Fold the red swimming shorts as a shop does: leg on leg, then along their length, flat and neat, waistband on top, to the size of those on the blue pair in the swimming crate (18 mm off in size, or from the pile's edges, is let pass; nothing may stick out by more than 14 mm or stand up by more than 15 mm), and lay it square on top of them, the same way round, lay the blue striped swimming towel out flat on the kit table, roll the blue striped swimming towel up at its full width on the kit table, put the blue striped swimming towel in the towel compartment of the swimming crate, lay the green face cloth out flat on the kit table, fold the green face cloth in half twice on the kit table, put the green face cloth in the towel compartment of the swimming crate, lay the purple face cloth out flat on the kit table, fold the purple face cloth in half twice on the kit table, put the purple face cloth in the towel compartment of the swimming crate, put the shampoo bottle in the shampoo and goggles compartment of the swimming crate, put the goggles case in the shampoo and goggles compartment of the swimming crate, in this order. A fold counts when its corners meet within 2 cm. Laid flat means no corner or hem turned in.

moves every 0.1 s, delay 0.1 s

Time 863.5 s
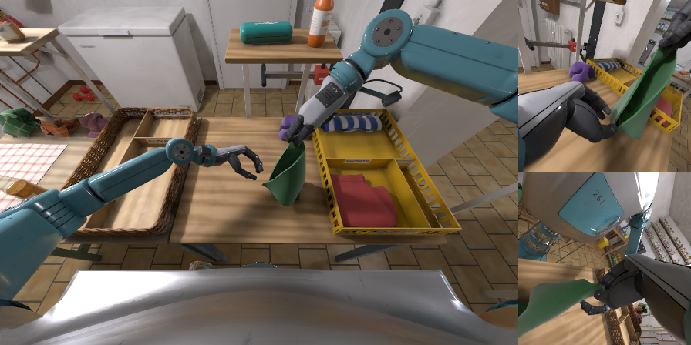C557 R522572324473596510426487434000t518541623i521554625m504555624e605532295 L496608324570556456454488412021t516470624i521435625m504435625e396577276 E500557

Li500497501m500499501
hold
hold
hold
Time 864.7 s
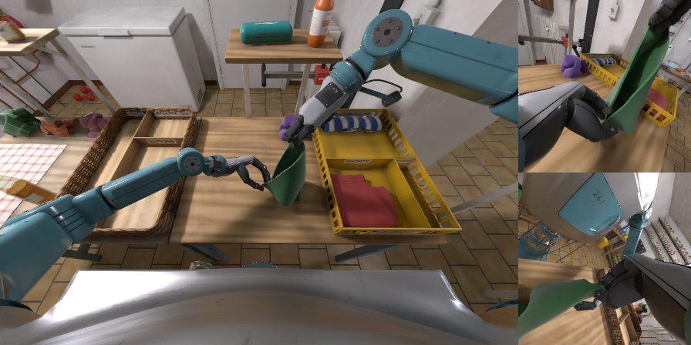C557 R522572324473596510426487434000t518541623i521554625m504555624e605532295 L502614318569556454452488413023t515472625i521434626m504434626e399580275 E500557

L507506496
L505504498
L502502499
hold
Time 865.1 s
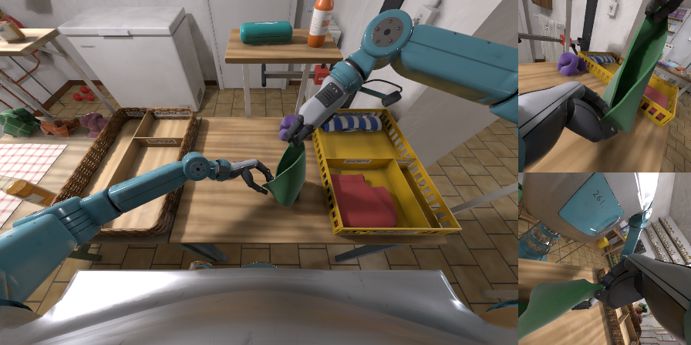C557 R522572324473596510426487434000t518541623i521554625m504555624e605532295 L505616316569556454452488413023t515472625i521434626m504434626e401582275 E500557

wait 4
Lt500497500i500504500m500503500
Lt500494499i500504499m500502499
Lt500497500i500503500m500503500
Lt500494499i500504499m500502499
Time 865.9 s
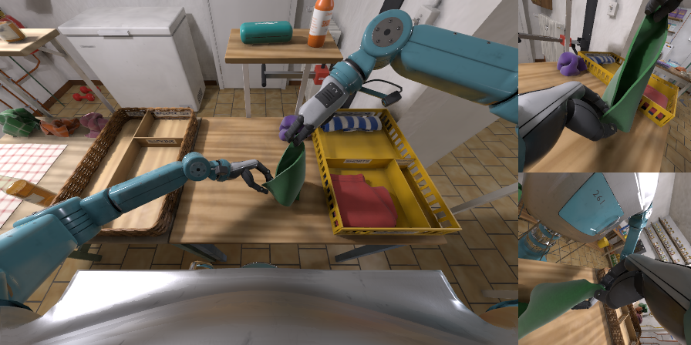C557 R522572324473596510426487434000t518541623i521554625m504555624e605532295 L505617316569556454452488413016t516468624i521438625m504437625e401582275 E500557

Lt500491497i500506498m500503499
L499500501t500497500i500503500m500504500
Lt500498500i500501500m500501500
Lt500504502i500498501m500501501
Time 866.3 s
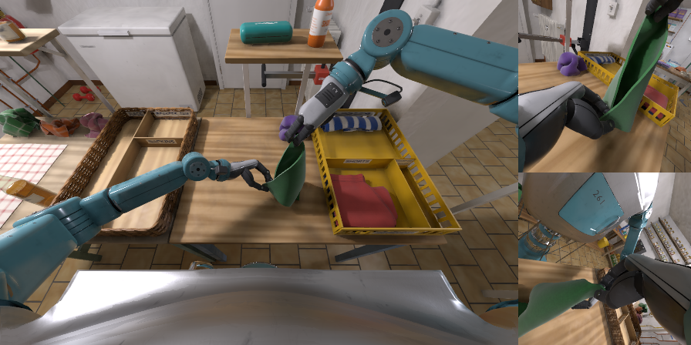C557 R522572324473596510426487434000t518541623i521554625m504555624e605532295 L505617316569556454452488413007t515463623i521442625m504440625e401582275 E500557

Lt500499500i500501500m500501500
Lt501492498i499506499m500504499
Lt500498500i500501500m500503500
Lt499498501i500503501m500504501
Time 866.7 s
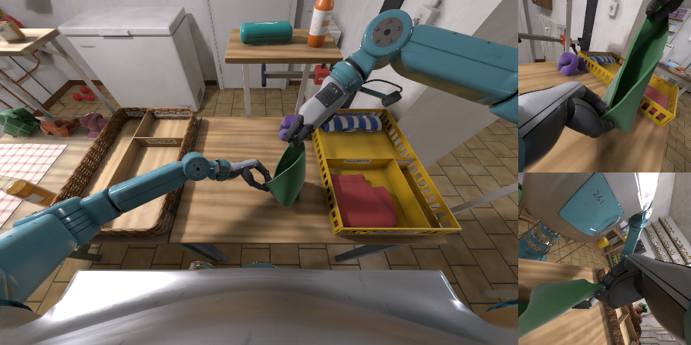C557 R522572324473596510426487434000t518541623i521554625m504555624e605532295 L505617316569556454452488413003t516461623i521444625m504442625e401582275 E500557

Li500503501m500504501
Lt500496500i500505500m500505500
Lt500494500i500507499m500507499
Lt500493499i500508498m500507499
